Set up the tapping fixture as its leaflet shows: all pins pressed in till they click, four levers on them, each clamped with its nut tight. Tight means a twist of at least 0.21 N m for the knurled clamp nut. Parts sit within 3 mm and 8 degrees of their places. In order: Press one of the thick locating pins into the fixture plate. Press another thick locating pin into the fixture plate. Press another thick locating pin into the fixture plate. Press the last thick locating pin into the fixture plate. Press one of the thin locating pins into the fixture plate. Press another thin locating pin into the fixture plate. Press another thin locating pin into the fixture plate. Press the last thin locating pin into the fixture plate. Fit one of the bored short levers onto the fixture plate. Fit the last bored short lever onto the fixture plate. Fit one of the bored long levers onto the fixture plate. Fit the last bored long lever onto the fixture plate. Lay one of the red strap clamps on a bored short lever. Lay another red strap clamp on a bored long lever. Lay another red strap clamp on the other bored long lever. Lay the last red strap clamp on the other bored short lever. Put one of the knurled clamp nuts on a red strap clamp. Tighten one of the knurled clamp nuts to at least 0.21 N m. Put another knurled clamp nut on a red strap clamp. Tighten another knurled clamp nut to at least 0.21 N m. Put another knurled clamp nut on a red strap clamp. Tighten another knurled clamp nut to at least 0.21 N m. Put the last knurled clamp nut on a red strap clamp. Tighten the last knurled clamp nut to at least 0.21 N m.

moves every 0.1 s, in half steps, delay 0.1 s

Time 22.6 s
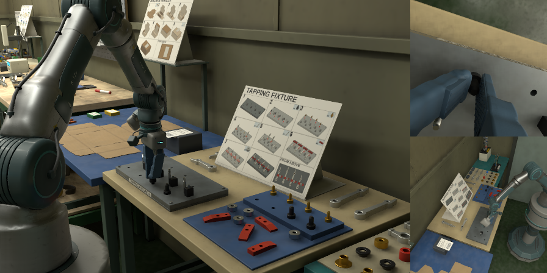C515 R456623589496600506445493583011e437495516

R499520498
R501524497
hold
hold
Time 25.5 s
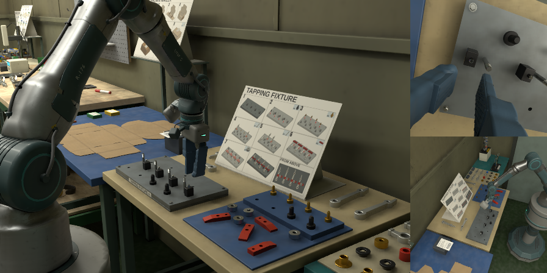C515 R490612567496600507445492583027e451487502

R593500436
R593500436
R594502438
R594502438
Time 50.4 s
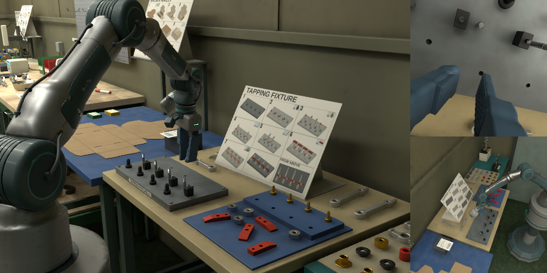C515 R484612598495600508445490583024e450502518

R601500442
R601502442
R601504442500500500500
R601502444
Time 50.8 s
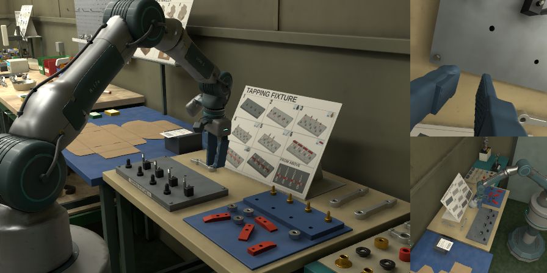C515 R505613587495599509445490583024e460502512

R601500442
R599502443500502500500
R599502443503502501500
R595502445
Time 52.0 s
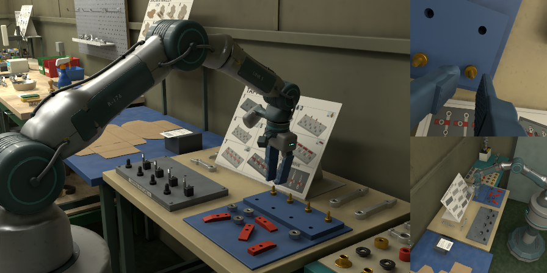C515 R545617565494599510446488583024e483514501

hold
R497498499
R496498500
hold
hold
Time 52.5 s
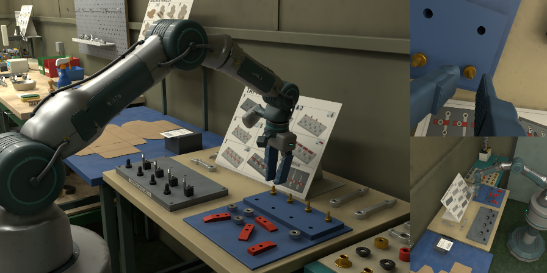C515 R545617565494599510446488583024e483513501

hold
R500512496
R501526493
R503534492
R501530493
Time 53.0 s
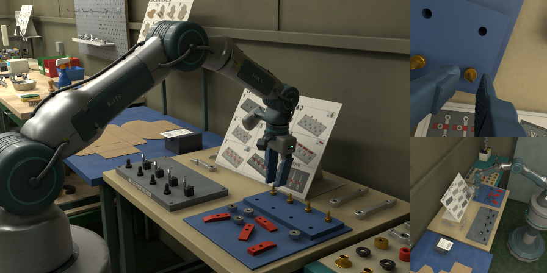C515 R545620565494599510445488583024e483515502

R499522494
R498510496
R499502498
hold
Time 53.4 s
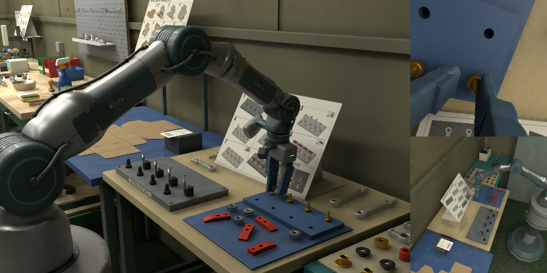C515 R545625564494599510445488583024e485517502

R499500498500500500482
hold
hold
hold
hold
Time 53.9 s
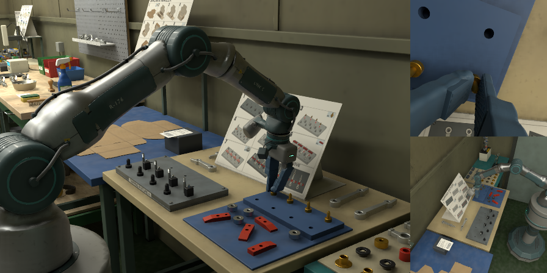C515 R545625564494599510445488583007e485517502

hold
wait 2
R499484498
R496468497
R481456503
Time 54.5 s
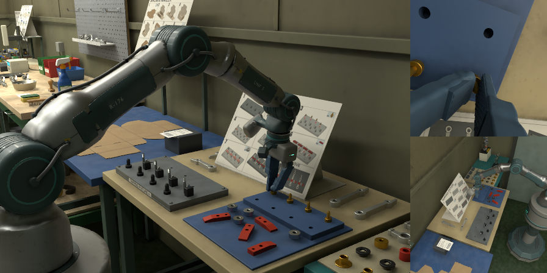C515 R546624564494599510446488583006e485517502

R460456509
R430464520
R407472525
R391476529
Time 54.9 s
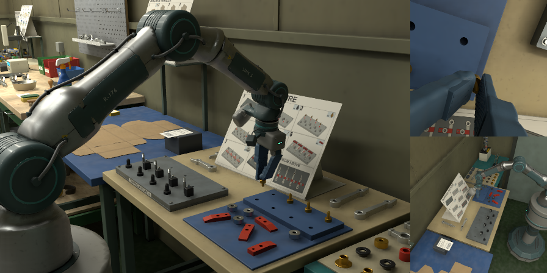C515 R535616567494599510446488583006e479509502

R389476530
R390476531
R392476531501498502500
R391476529
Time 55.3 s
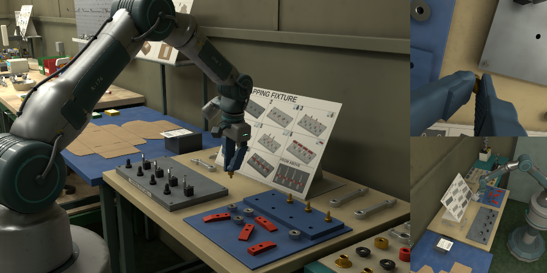C515 R513612574494599510445488583006e466498504

R393478528501500502500
R404484527
R421494520
R452512511
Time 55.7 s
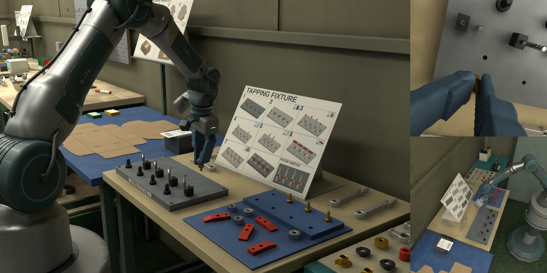C515 R491608580494599511445488583006e454492505

R477522503
R495518498
R499504498501500502500
hold
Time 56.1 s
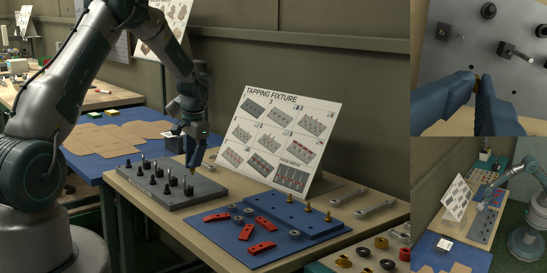C515 R487612581494599510445488583006e452492507

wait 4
R500498496
hold
hold
R501496497
hold
R501502497
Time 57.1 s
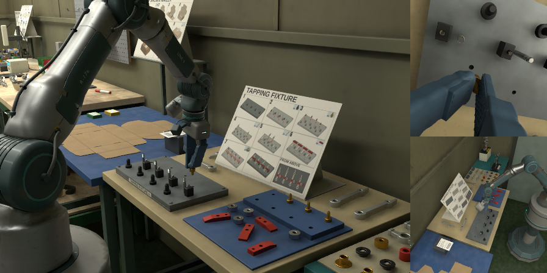C515 R487612581493599511445487583006e452492507

R500514496503500501500
R498530496
R499542498503500501500
R499542498
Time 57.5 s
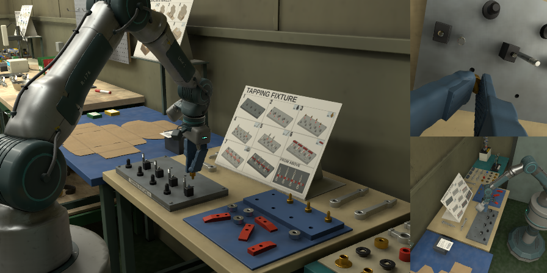C515 R487617581493599512445486583006e453494508

R500532496
R500522496
R500518496
R500520496
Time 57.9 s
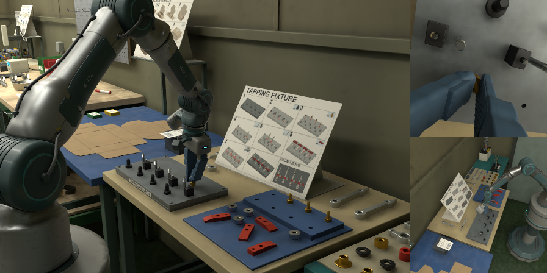C515 R487623581492599512445485583006e455497510

R500522496
R500522496
R500516496
R501510497
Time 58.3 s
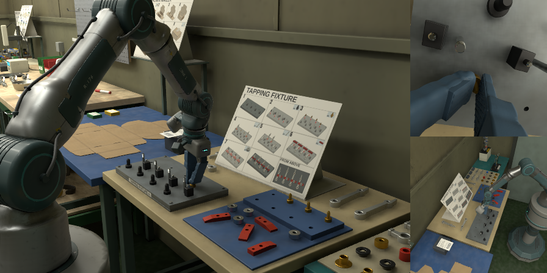C515 R487625581493599513445485582006e455498511

R501498497
R500492496
hold
hold
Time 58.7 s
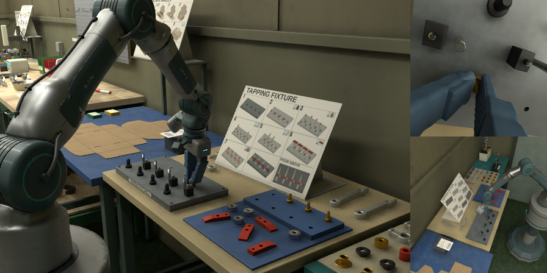C515 R487625581492599512446486583007e455498511

R501496497
R501498497500500500517
R501500497
hold
hold
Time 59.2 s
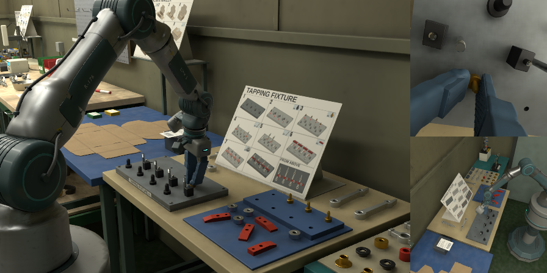C515 R487625581492599512446485583021e455498511

hold
hold
R499486498
R499470498
R503446496
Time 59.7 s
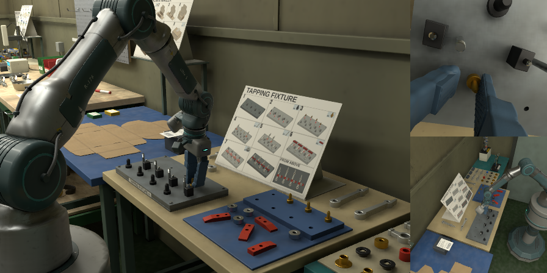C515 R487624581492599512446486583024e455498511

R510434493
R531446482
R555470472
R579490462
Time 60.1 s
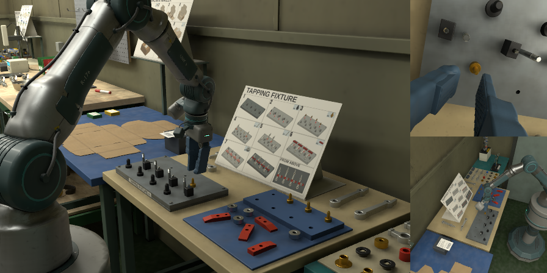C515 R490613580493599512445486583024e454493506

R593500454
R599502452
R599502452499500498500
R599502452
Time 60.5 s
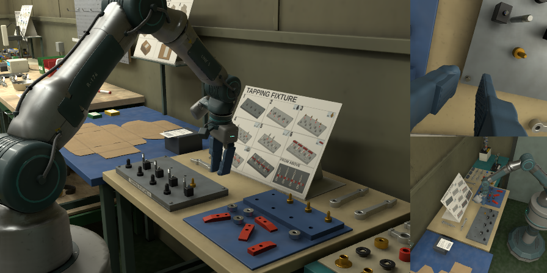C515 R508613572492599512446485583024e463495502

R598504450
R599504452499500498500
R599502452
R597502453496500497500
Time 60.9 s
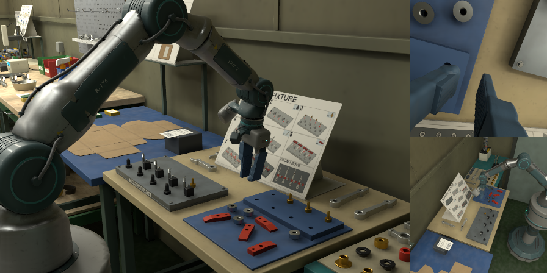C515 R529614562492599512445486583024e474500498

R593502454
R577504463
R559504470
R537510481
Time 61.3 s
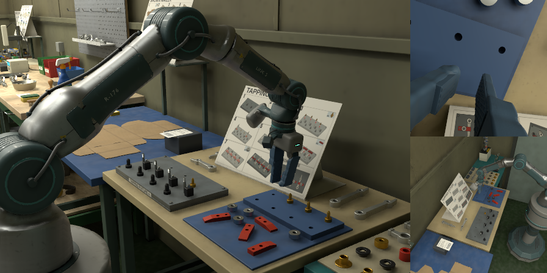C515 R549615553493599510445487583024e484508495

R523514488
R509510495
R501502497
hold
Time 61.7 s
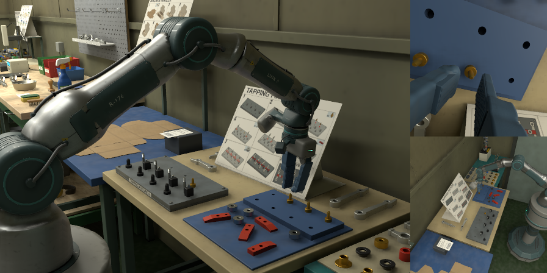C515 R555617550493599510445488583024e488512494

hold
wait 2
R496498500
hold
R496498502
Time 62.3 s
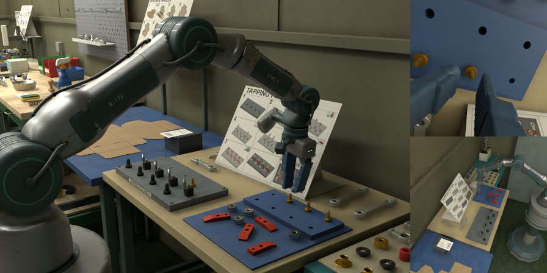C515 R555617550493599510445488583024e488512494

hold
R497498499
hold
R498504496
R499518494
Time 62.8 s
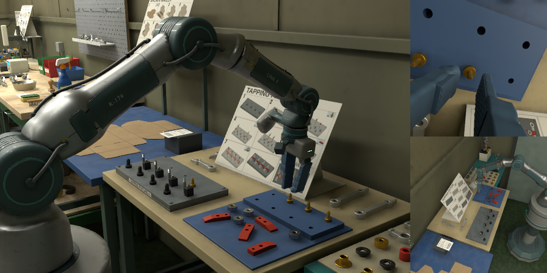C515 R554618550494599510445488583024e488512494

R501530493
R501532493
R500524496
R498514496
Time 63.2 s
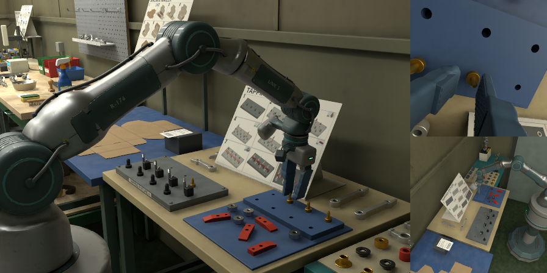C515 R555623549493599510445488583024e489515494

R499506498
hold
R499500498500500500483
hold
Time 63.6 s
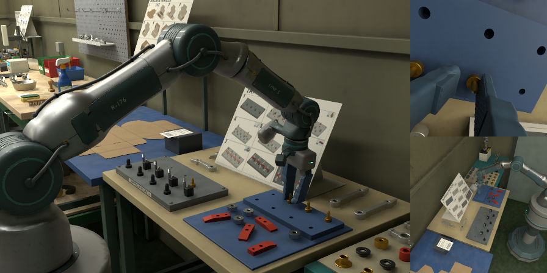C515 R555625549493599510445488583024e490516494

hold
hold
hold
R499500498500500500497
